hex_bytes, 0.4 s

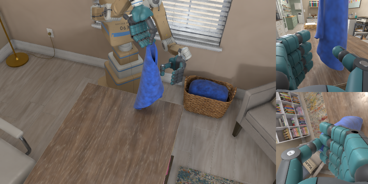R 53 815 1118, 29 82 -50, -68 54 49, 0, tips 0 -12 179, 43 5 183, 14 5 183, -14 5 183, -43 5 183. L 197 1162 1224, -51 -3 -86, -86 0 51, 51, tips 0 40 180, 43 -37 184, 14 -37 184, -14 -37 184, -43 -37 184. Camera 2145, 0 73 68, 100 0 0

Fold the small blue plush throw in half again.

8008057FC800800800FFC800800800800800800800800800800800800800800800800800800800800800AB5800800800800800800800800800800800800800800800
